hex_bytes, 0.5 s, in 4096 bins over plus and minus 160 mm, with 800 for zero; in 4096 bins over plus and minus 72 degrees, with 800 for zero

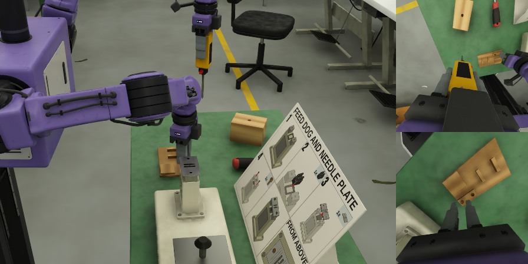R -23 755 1102, 0 100 0, 33 0 94, 21. L 30 518 1328, 0 100 1, -32 0 -95, 46. Base. Camera 812, 1 52 86, 100 -2 0

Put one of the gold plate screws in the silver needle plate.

7F27FB90B7F68097F7D228008008008008008009C6800800800
